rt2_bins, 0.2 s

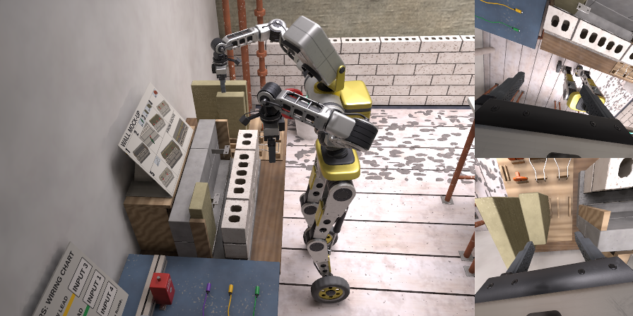R 476 -356 384, 0 -1 -100, -3 100 -1, 80. L 279 337 559, 0 0 -100, 0 -100 0, 110. Base. Camera 319 1407 1470, 5 -75 -66, -100 0 -8

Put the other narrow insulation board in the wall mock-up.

0 123 116 120 128 128 121 70 128 128 128 128 128 128 0 128 128 128
